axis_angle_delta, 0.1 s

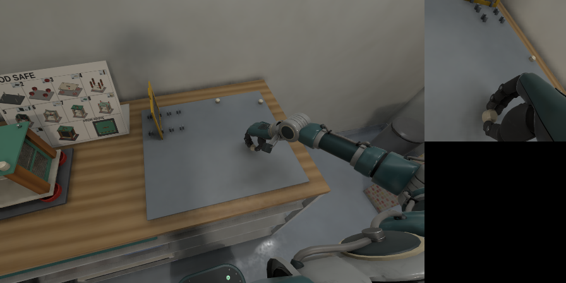R 505 -301 49, 0 0 -100, 88 47 0, 15, tips 15 31 124, 24 61 125, 7 61 125, -10 41 57, -21 41 52. Base. Head -16 55. Camera 123 -25 708, 56 -16 -82, -27 -96 0

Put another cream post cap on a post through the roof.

position: 0.0 0.0 1.1; rotation: 0.92 0.38 -0.03 0.1; gripper: 0.0; thumb: 0.1 0.7 -0.2; index: -0.1 -0.3 -0.1; middle: 0.0 -0.4 -0.1; ring: 0.0 0.1 -0.1; little: 0.0 0.0 0.0
base: 0.0 0.0 0.0
